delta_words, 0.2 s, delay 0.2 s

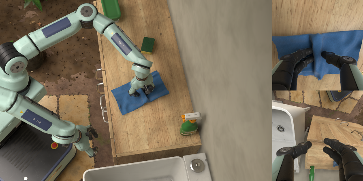R -180 1566 501, 33 93 14, -27 -5 96, 36, tips 0 -30 176, 15 28 178, -15 29 178. L 45 1667 812, 1 100 0, -89 1 -45, 24, tips 0 23 175, 15 -24 177, -15 -24 177. Camera 2509, 1 90 44, 100 -1 0

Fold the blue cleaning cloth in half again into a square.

R right 0t500501500i500499500m500499500 L left 1 down 3 tipright 1 close 24t500473489i500524492m500523493
